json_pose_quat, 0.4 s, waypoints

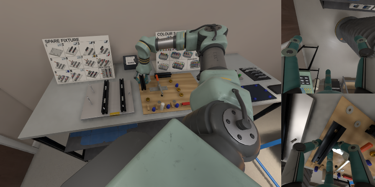R 457 -427 70, 0 0 -100, -58 -81 0, 26, tips 0 -28 147, 13 13 143, -11 13 143. L 307 332 324, 0 0 -100, 0 -100 0, 142, tips 0 82 147, 71 -41 147, -71 -41 147. Base. Head -43 49. Camera 82 -54 552, 48 -45 -75, -68 -74 0
{"right": {"position": [0.457, -0.427, 0.070], "rotation": [0.001, 0.952, -0.307, 0.000], "gripper": 0.026, "thumb": [0.000, -0.028, 0.147], "index": [0.013, 0.013, 0.143], "middle": [-0.011, 0.013, 0.143]}, "left": {"position": [0.307, 0.332, 0.324], "rotation": [0.001, 1.000, 0.001, 0.000], "gripper": 0.142, "thumb": [0.000, 0.082, 0.147], "index": [0.071, -0.041, 0.147], "middle": [-0.071, -0.041, 0.147]}, "base": [0.000, 0.000, 0.000], "head": [-0.744, 0.851]}

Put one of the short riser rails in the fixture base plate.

{"right": {"position": [0.505, -0.318, 0.122], "rotation": [-0.007, 0.953, -0.303, 0.004], "gripper": 0.012, "thumb": [0.000, -0.011, 0.141], "index": [0.009, 0.005, 0.139], "middle": [-0.005, 0.002, 0.139]}, "left": {"position": [0.307, 0.332, 0.323]}}
